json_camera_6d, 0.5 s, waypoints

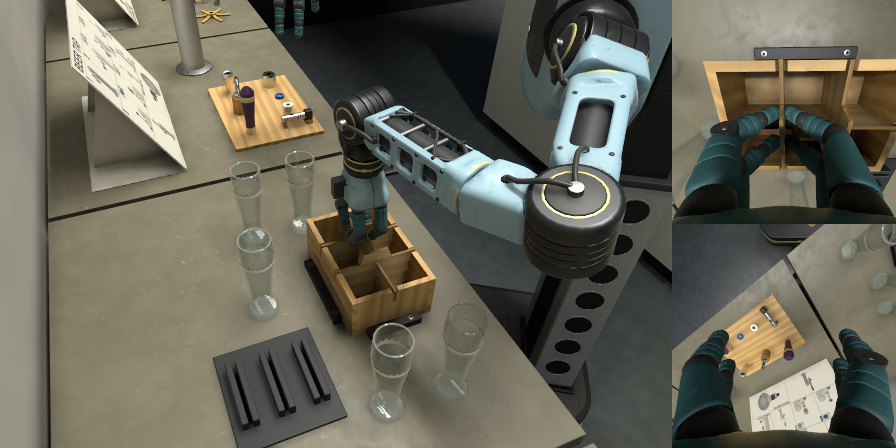R -74 -403 1053, 0 74 67, -21 66 -73, 112, tips 19 -66 131, 19 66 131, -19 66 131, -19 -66 131. L 41 14 885, 0 73 68, 36 64 -68, 2, tips 19 7 131, 19 -11 130, -19 -11 130, -19 8 130. Camera 1486, 0 -74 -67
{"right": {"position": [-0.074, -0.403, 1.053], "rotation": [0.978, 0.139, -0.157, -0.209, 0.655, -0.726], "gripper": 0.112, "thumb": [0.019, -0.066, 0.131], "index": [0.019, 0.066, 0.131], "middle": [-0.019, 0.066, 0.131], "ring": [-0.019, -0.066, 0.131]}, "left": {"position": [0.041, 0.014, 0.885], "rotation": [0.935, -0.244, 0.259, 0.356, 0.636, -0.684], "gripper": 0.002, "thumb": [0.019, 0.007, 0.131], "index": [0.019, -0.011, 0.130], "middle": [-0.019, -0.011, 0.130], "ring": [-0.019, 0.008, 0.130]}}

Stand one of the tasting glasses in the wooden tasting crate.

{"right": {"position": [-0.074, -0.403, 1.052], "rotation": [0.978, 0.139, -0.158, -0.211, 0.655, -0.726], "gripper": 0.112, "thumb": [0.019, -0.066, 0.131], "index": [0.019, 0.066, 0.131], "middle": [-0.019, 0.066, 0.131], "ring": [-0.019, -0.066, 0.131]}, "left": {"position": [0.010, -0.066, 0.859], "rotation": [0.869, -0.333, 0.366, 0.495, 0.586, -0.641], "gripper": 0.051, "thumb": [0.019, 0.035, 0.132], "index": [0.019, -0.036, 0.131], "middle": [-0.019, -0.035, 0.131], "ring": [-0.019, 0.035, 0.131]}}
